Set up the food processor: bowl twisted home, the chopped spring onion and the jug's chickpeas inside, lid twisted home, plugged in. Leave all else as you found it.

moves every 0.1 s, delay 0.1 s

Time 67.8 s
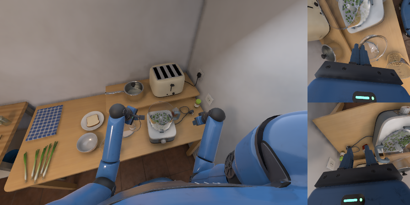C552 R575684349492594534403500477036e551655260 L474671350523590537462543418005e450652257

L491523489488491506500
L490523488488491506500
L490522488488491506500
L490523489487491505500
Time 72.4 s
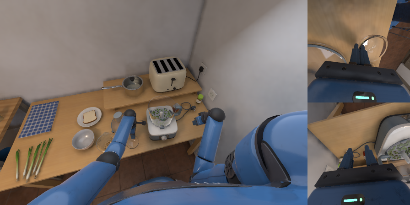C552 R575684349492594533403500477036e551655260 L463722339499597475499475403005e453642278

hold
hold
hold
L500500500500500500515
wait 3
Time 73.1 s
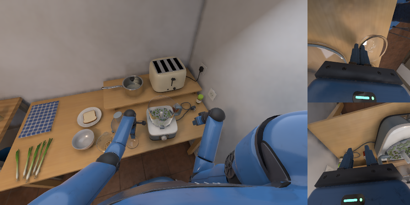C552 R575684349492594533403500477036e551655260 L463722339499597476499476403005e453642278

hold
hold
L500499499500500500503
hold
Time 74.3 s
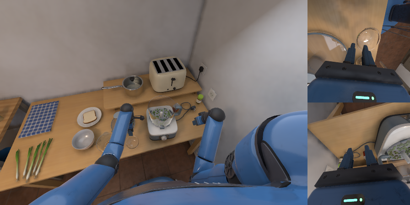C552 R575684349492594533403500477036e551655260 L460706341499597478502478403023e451644275

L476464493502494500517
L483476495501495500500
L492491499500498501500
hold
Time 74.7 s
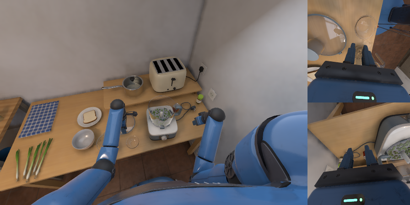C552 R575684349492594533403500477036e552655260 L452693339501598481509481402023e448646271

hold
hold
L500499499
hold
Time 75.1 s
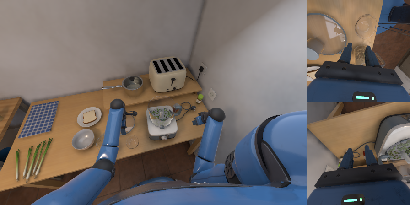C552 R575684349492594533403500477036e551655260 L452693339500598480509480402040e448646271

hold
hold
L498498501501499500505
L496496501503498500506
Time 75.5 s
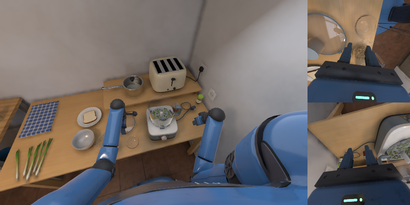C552 R575684349492594533403500477036e551655260 L452693339500598481509481402040e448646271

L492493501505496500500
L488490502507494501511
L486487503509492501500
L484486503511491501505
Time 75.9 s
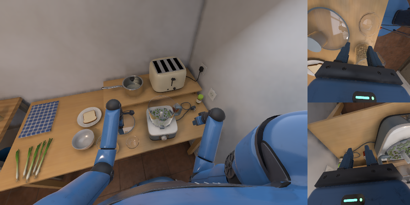C552 R575684349492594533403500477036e551655260 L448689340500599490517490402051e447647269

L482485502511491502500
L480485501510491502505
L472486498509491501500
L464489494508490501505
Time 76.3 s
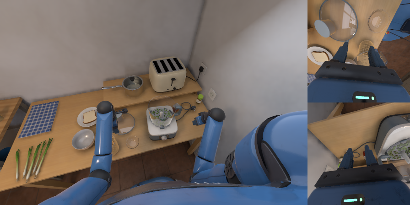C552 R575684349492594533403500477036e551655260 L439683341499600506530506405061e444650263

L460494491506490500500
L458498488504492500505
L457499488503492500500
L456499488503492500505
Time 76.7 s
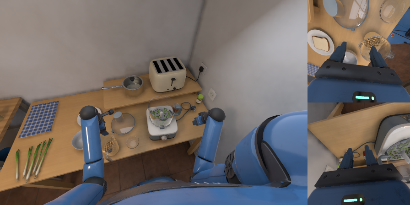C552 R575684349492594533403500477036e552655260 L421680337497599514543514411071e440651257

L456498488503492500500
L458498487503492500500
L458497487503492499500
L458497487503492500500
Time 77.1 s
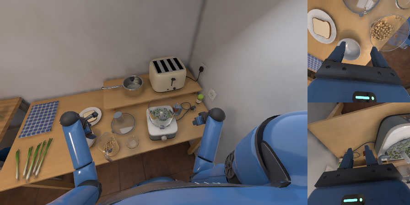C552 R575684349492594533403500477036e551655260 L402680331497598518554517418076e436652253

L458498487503492500500
L458499487503492500500
L461499488502493500500
L468499489502494500500
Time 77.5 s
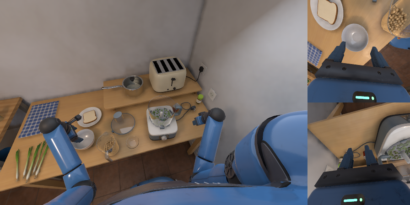C552 R575684349492594533403500477036e552655260 L383679326495597523564520426076e431651253

L478498492502496500500
L487499496501497500500
L494499499
hold
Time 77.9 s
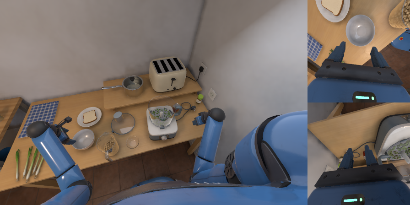C552 R575684349492594533403500477036e552655260 L374679323494597524568522430076e427651253

L500500500
hold
R499500500500500500493
R497500498501499501500
R493500497501497502500
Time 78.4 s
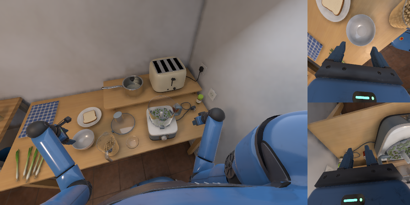C552 R574684349492594534403500477036e551655260 L374679323494597524568522430076e427651253

R487500495502493504500
R480501493503490506500
R475502491504488507500
R471502489505487508500
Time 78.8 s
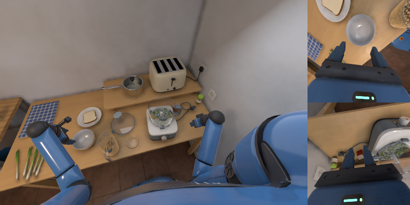C552 R568685347482592536406495466029e550655257 L374679323494597524568522430076e427651253

R471503488505486508500
R471502488505486508500
R471502488505486508500
R471502488505486509500
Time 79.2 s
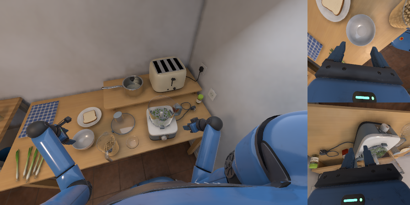C552 R555686342464586537417488446029e547655250 L374679323494597524568522430076e427651253

R471501488505486509500
R471501488505486508500
R472501488505487508500
R473501487504487509500
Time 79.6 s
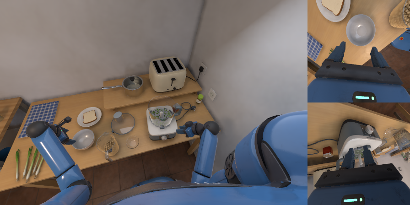C552 R542687337446577533432483429029e545654245 L374679323494597524568522430076e427651253

R472501487505486509500
R471501487505486508500
R469501486505486508500
R466502486505486508500
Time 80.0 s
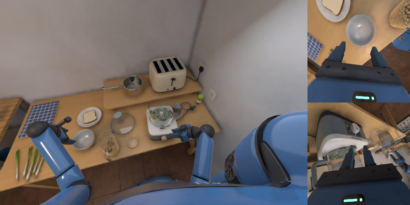C552 R529687331430567525451481415029e545654241 L374679323494597524568522430076e427651253

R463503485505486509500
R461504483504486509500
R460505482504486508500
R458507483505487508500
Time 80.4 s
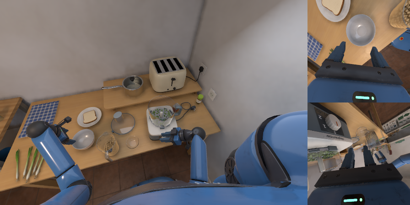C552 R512689324418556513473483405029e547653238 L374679323494597524568522430076e427651253

R456507483505487508500
R454506483504487508500
R453505483504488508500
R454505483505488507500
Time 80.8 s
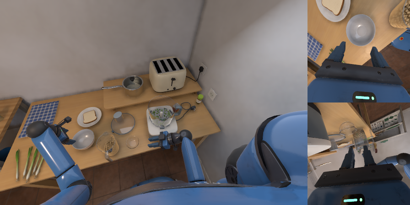C552 R492692317411545500494488401029e552653238 L374679323494597524568522430076e427651253

R455506484504488507500
R455507486504489507500
R455508486504491506500
R456509485503492505500
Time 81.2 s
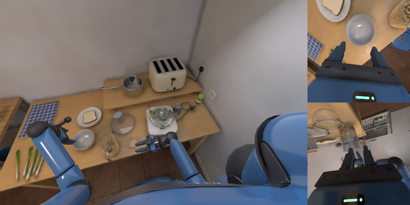C552 R471695310408536486512495401029e555654245 L374679323494597524568522430076e427651253

R457511486502493503500
R458513487502495502500
R462513488501497502500
R468512490501498502500
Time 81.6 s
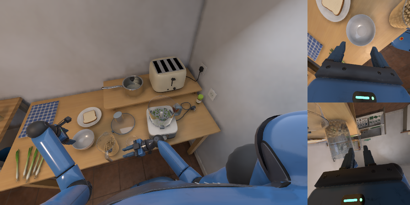C552 R452701303408532479522499402029e553655255 L374679323494597524568522430076e427651253

R477509493501498501500
R486505496
R493501499
R498500499500500500500
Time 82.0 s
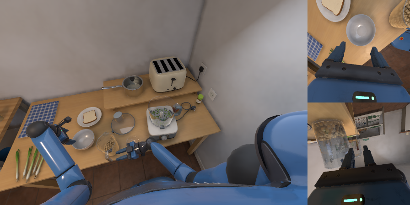C552 R443704301408531477524500403029e548655260 L374679323494597524568522430076e427651253

hold
hold
R497501500
R493502499
R488504497
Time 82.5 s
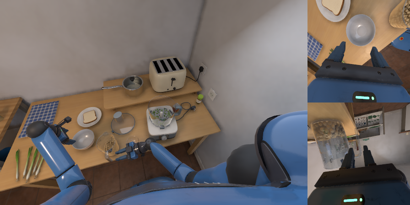C552 R443704301408531477524500403029e547655261 L374679323494597524568522430076e427651253

R483506495
R479507493
R476509493
R477509494
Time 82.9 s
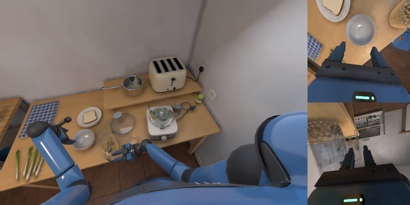C552 R435707298408531477524500403029e543655264 L374679323494597524568522430076e427651253

R481506496
R487504497
R492503498
R497501499
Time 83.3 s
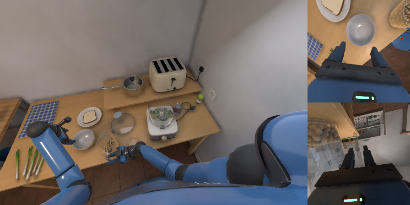C552 R427710296408531477524500403029e537654268 L374679323494597524568522430076e427651253

hold
R500500499500500500471
R500500500
hold
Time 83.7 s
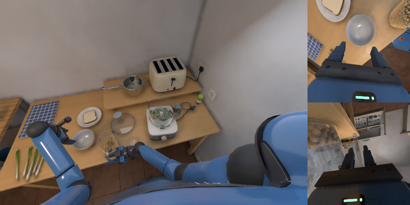C552 R426710296408531477524500403029e536654268 L374679323494597524568522430076e427651253

hold
hold
hold
R500500500500500500500
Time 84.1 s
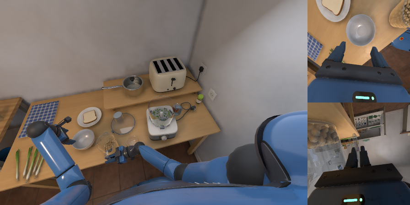C552 R426710296408531477524500403013e536654268 L374679323494597524568522430076e427651253

hold
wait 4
R500498500
R500494499
R500489499
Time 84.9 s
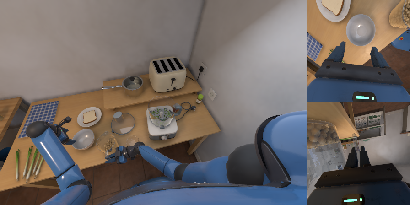C552 R426710296408531477524500403013e536654268 L374679323494597524568522430076e427651253

R500484499
R501480499
R500477500
R500479500
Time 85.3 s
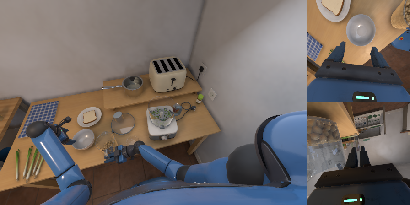C552 R426704296408531477524499403013e539654266 L374679323494597524568522430076e427651253

R500482501
R500488500
R500493499
R500496499
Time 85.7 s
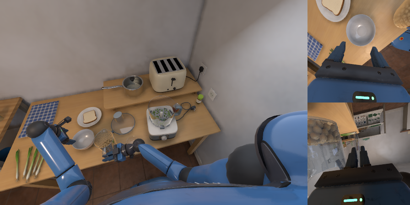C552 R426697296408531477524499403013e541655264 L374679323494597524568522430076e427651253

R501498500502500501500
hold
hold
R499495501
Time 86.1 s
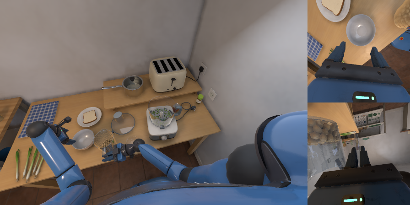C552 R426697296408531477524500403013e542655264 L374679323494597524568522430076e427651253

R499490502501500501500
R499482503
R500475504501500502500
R502468506
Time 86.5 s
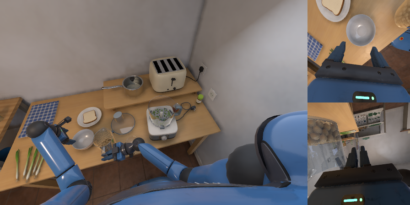C552 R426693297408531477524500403013e542655264 L374679323494597524568522430076e427651253

R505465507499501501500
R510465507497502501500
R515467505496502501500
R518469505496503500500
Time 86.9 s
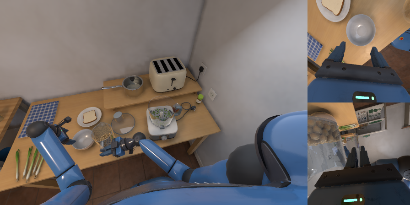C552 R428678300407529478522497403013e545655262 L374679323494597524568522430076e427651253

R520470505495503500500
R522472504494503500500
R523473504494504500500
R523473505494504500500
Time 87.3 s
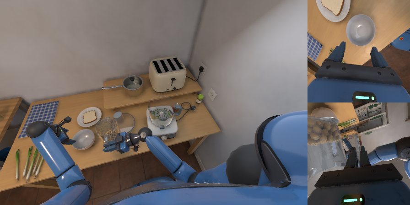C552 R437665302406528480517488402013e549655259 L374679323494597524568522430076e427651253

R523472505494504500500
R524472505494504500500
R524474505493504500500
R523475506493504500500
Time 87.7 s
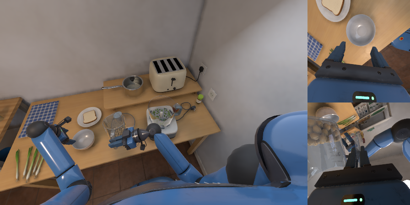C552 R448654304405528483510477403013e553655254 L374679323494597524568522430076e427651253

R522477507493504500500
R522478507492505501500
R521479507492505501500
R520481507493505501500
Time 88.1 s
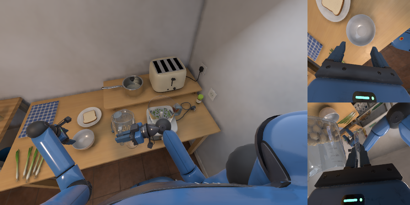C552 R458644307404526487503465407013e554655251 L374679323494597524568522430076e427651253

R520482507493505501500
R519483507492504501500
R519483508492504501500
R519483509492505501500
